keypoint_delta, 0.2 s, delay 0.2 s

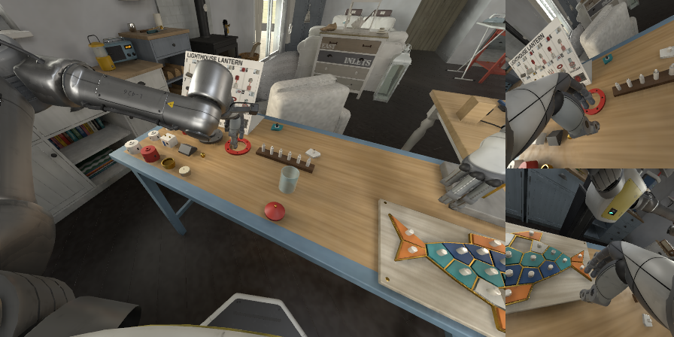R 482 330 230, 0 100 0, -87 0 -49, 35, tips 14 25 134, 26 76 136, 6 76 135, -11 44 71. L -51 332 457, 1 100 0, -13 0 -99, 35, tips 14 -25 134, 25 -76 135, 7 -76 135, -11 -43 71. Base. Head 7 45. Camera 441, 0 72 70, 100 0 0

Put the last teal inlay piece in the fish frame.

R505501498498501500498501500t500500500i500499500m500499501r500500500 L505498498498501496499501505t500500500i501500501m500501500r500499500 B500500500
